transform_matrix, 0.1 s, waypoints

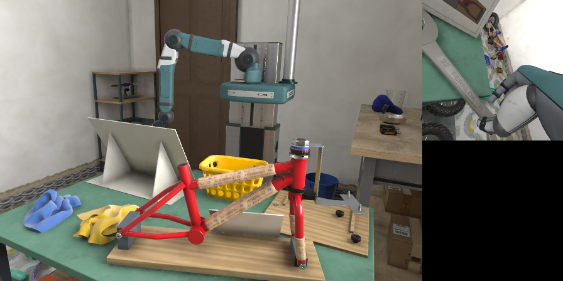R 237 -467 761, -19 -15 -97, 62 -78 0, 17, tips 15 24 124, 15 70 125, 6 43 74. Base. Camera 1447 428 1234, -89 -38 -26, -40 92 2
matrix: 0.759 0.623 -0.190 0.237 0.604 -0.782 -0.154 -0.467 -0.244 0.002 -0.970 0.761; gripper: 0.017; thumb: 0.015 0.024 0.124; index: 0.015 0.070 0.125; middle: 0.006 0.043 0.074
base: 0.000 0.000 0.000

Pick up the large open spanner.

matrix: 0.764 0.616 -0.191 0.236 0.598 -0.787 -0.151 -0.470 -0.243 0.001 -0.970 0.753; thumb: 0.014 0.025 0.124; index: 0.015 0.069 0.126; middle: 0.006 0.043 0.073
